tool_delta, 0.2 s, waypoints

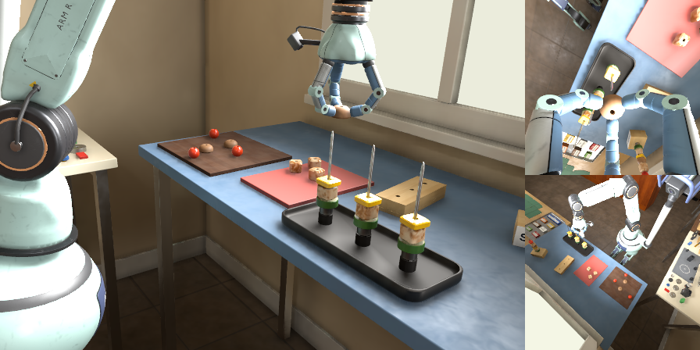R 139 189 814, -1 100 0, 81 1 58, 30, tips 0 -23 132, 20 11 132, -20 11 132. Base. Camera 405, 1 35 94, 100 -3 0

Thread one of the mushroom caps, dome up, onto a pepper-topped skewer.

R396500500500500501485t500505497i492496495m507495496 B500500500
